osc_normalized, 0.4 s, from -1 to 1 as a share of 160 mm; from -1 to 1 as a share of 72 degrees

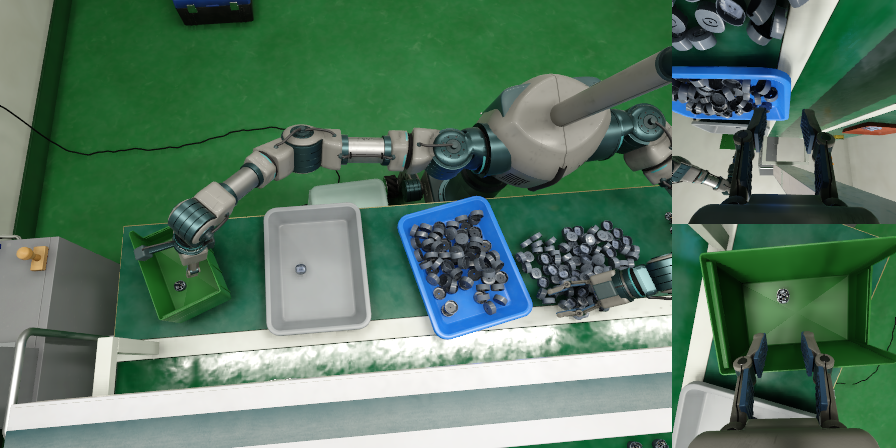R 247 -870 149, 9 -35 -93, -96 -27 1, 40. L 459 -34 119, 6 -64 -76, 100 9 0, 40. Base. Camera 513 -568 1079, -31 5 -95, 15 99 0

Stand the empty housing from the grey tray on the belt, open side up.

[-0.018, 0.445, -0.005, -0.020, -0.011, 0.181, 0.17, 0.000, 0.000, 0.000, 0.000, 0.000, 0.000, 0.16, 0.000, 0.000, 0.000]
